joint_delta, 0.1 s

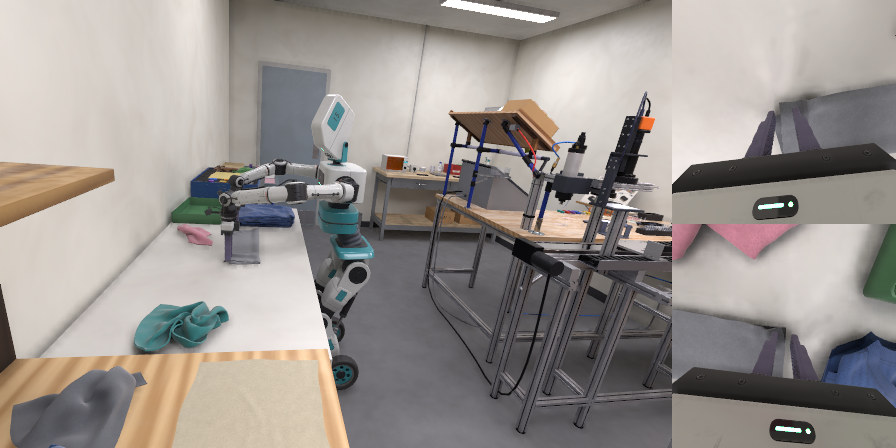R joints 94 14 -108 60 -78 77 42, 579 -105 848, 0 -1 -100, 4 -100 1, 24. L joints 96 39 -110 69 100 -77 -152, 569 305 850, 0 0 -100, 0 -100 0, 32. Torso joints 332. Base. Camera 397 1733 1455, -19 -94 -29, -98 17 9

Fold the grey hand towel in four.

R514510504512504511500500 L525537519530513472496500
